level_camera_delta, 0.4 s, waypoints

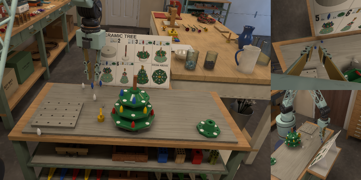R -191 523 977, 0 100 0, 96 0 -28, 28. Camera 613, 3 52 85, 100 -6 0

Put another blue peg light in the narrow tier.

R499531498500500500500
